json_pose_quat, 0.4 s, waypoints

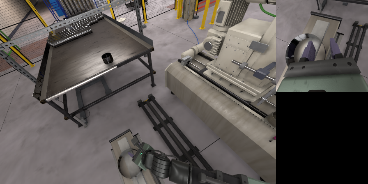R 541 417 894, 72 40 -56, 49 -87 0, 45. Base. Camera 343 360 1525, 64 -16 -75, -45 -87 -19
{"arm": {"position": [0.541, 0.417, 0.894], "rotation": [0.117, -0.856, -0.222, -0.452], "gripper": 0.045}, "base": [0.000, 0.000, 0.000]}

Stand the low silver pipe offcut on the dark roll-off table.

{"arm": {"position": [0.544, 0.418, 0.880], "rotation": [0.107, -0.877, -0.227, -0.409]}}
